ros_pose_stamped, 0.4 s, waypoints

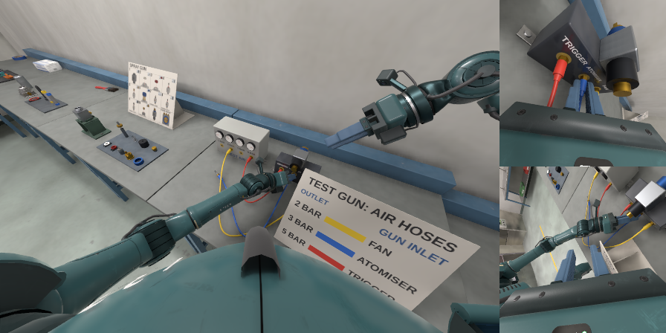R 415 -173 334, 11 71 -69, 53 -63 -57, 29. L 541 -141 55, 53 -74 -41, -32 -62 72, 12. Base. Head 3 47. Camera 107 5 574, 68 3 -73, 5 -100 0
right_pose: {position: {x: 0.4151, y: -0.1734, z: 0.3344}, orientation: {x: -0.889, y: -0.235, z: -0.156, w: 0.361}}
right_gripper: {position: 0.0287}
left_pose: {position: {x: 0.5405, y: -0.1413, z: 0.0549}, orientation: {x: 0.839, y: -0.020, z: 0.325, w: 0.435}}
left_gripper: {position: 0.0120}
base: {forward: 0.0000, left: 0.0000, turn_left: 0.000}
head: {pan: 0.046, tilt: 0.820}

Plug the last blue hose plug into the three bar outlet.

right_pose: {position: {x: 0.4161, y: -0.1740, z: 0.3339}, orientation: {x: -0.889, y: -0.234, z: -0.156, w: 0.361}}
left_pose: {position: {x: 0.5404, y: -0.1403, z: 0.0548}, orientation: {x: 0.838, y: -0.017, z: 0.330, w: 0.435}}
left_gripper: {position: 0.0000}
base: {forward: 0.0003, left: -0.0002, turn_left: 0.000}
head: {pan: 0.047, tilt: 0.819}
